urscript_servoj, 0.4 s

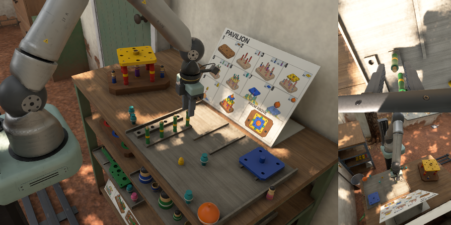R joints -10 35 -28 109 24 42 -21, 516 -100 947, -1 0 -100, -18 -98 0, 34. Torso joints 572. Base. Camera -2 -743 1533, 46 67 -59, 83 -56 0
servoj([-0.1774, 0.6066, -0.4899, 1.9062, 0.4132, 0.7368, -0.3737])
rq_move(177)
set_torso([0.572])
set_base([0.000, 0.000, 0.0000])

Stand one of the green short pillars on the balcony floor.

servoj([-0.1443, 0.6680, -0.4438, 1.9214, 0.4532, 0.6551, -0.4067])
rq_move(179)
